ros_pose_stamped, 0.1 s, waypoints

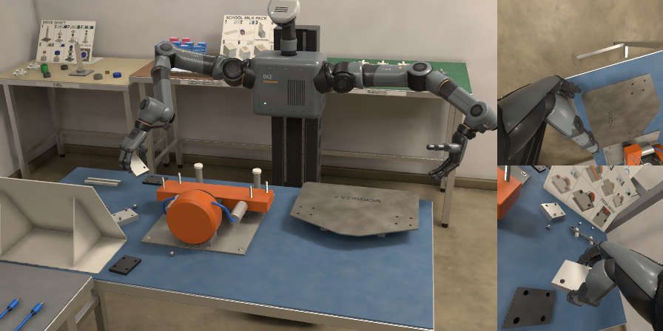R 528 -480 88, -8 -10 -99, 91 -40 -4, 54, tips 17 11 124, 27 81 125, 6 81 124, -14 43 56. L 437 580 160, 41 -87 -26, 11 -24 97, 96, tips 17 13 122, 29 -106 123, 6 -107 125, -18 -107 121. Base. Camera 2335 511 990, -87 -26 -41, -28 96 -3
right_pose: {position: {x: 0.5281, y: -0.4802, z: 0.0876}, orientation: {x: 0.835, y: 0.546, z: -0.062, w: 0.019}}
right_gripper: {position: 0.0539}
right_thumb: {thumb_x: 0.0168, thumb_y: 0.0107, thumb_z: 0.1238}
right_index: {index_x: 0.0267, index_y: 0.0812, index_z: 0.1247}
right_middle: {middle_x: 0.0056, middle_y: 0.0811, middle_z: 0.1244}
right_ring: {ring_x: -0.0136, ring_y: 0.0430, ring_z: 0.0560}
left_pose: {position: {x: 0.4366, y: 0.5796, z: 0.1600}, orientation: {x: 0.776, y: 0.170, z: 0.133, w: 0.593}}
left_gripper: {position: 0.0960}
left_thumb: {thumb_x: 0.0170, thumb_y: 0.0127, thumb_z: 0.1219}
left_index: {index_x: 0.0291, index_y: -0.1060, index_z: 0.1235}
left_middle: {middle_x: 0.0056, middle_y: -0.1070, middle_z: 0.1246}
left_ring: {ring_x: -0.0180, ring_y: -0.1070, ring_z: 0.1210}
base: {forward: 0.0000, left: 0.0000, turn_left: 0.000}

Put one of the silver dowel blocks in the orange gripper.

right_pose: {position: {x: 0.5488, y: -0.5159, z: 0.0876}, orientation: {x: 0.839, y: 0.503, z: -0.181, w: 0.098}}
right_gripper: {position: 0.0391}
right_thumb: {thumb_x: 0.0193, thumb_y: 0.0427, thumb_z: 0.1177}
right_index: {index_x: 0.0257, index_y: 0.0645, index_z: 0.1226}
right_middle: {middle_x: 0.0056, middle_y: 0.0655, middle_z: 0.1205}
right_ring: {ring_x: -0.0134, ring_y: 0.0426, ring_z: 0.0564}
left_pose: {position: {x: 0.4366, y: 0.5798, z: 0.1595}, orientation: {x: 0.774, y: 0.168, z: 0.134, w: 0.596}}
left_thumb: {thumb_x: 0.0168, thumb_y: 0.0126, thumb_z: 0.1220}
left_index: {index_x: 0.0291, index_y: -0.1059, index_z: 0.1235}
left_middle: {middle_x: 0.0056, middle_y: -0.1069, middle_z: 0.1246}
base: {forward: -0.0008, left: 0.0000, turn_left: 0.001}
